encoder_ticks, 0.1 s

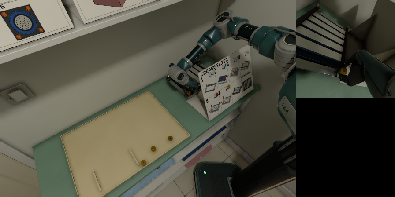R joints 65 73 -103 101 -99 93 10, 304 -412 910, 0 0 -100, -93 -37 0, 14, tips 16 27 125, 15 67 126, 6 45 70, -10 41 62, -21 41 56. Torso joints 842. Base. Camera 479 274 1649, 8 -65 -76, -100 -5 -7
2792,2880,877,3196,922,3102,2161,14,16,27,125,15,67,126,6,45,70,-10,41,62,-21,41,56,842,0,0,2048

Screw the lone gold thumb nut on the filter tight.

2792,2880,877,3196,923,3102,2162,18,9,25,125,22,69,126,6,45,69,-10,41,62,-21,41,56,842,0,0,2048
